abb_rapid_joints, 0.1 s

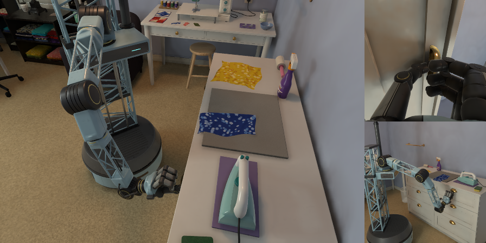R joints 28 99 18 70 -76 -95 6, 851 8 124, 65 65 41, -29 -29 91, 0, tips 0 0 176, 30 14 133, 0 14 132, -30 14 132. Torso joints 541. Camera 1306 -297 978, -62 41 -68, 54 84 1
MoveAbsJ [28.5,98.8,17.8,70.3,-76.4,-94.5,5.9], vmax, fine, tool0;
g_MoveTo 0.0;
Set_thumb [0.0,-0.2,176.1];
Set_index [30.3,13.8,132.7];
Set_middle [0.0,13.9,132.5];
Set_ring [-30.3,13.9,132.5];
Set_torso [540.9];

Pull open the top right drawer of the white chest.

MoveAbsJ [28.1,98.9,18.0,70.0,-76.1,-94.2,6.0], vmax, fine, tool0;
Set_thumb [0.0,-0.2,176.2];
Set_index [30.3,14.0,133.4];
Set_middle [0.0,13.8,132.6];
Set_ring [-30.3,14.1,133.2];
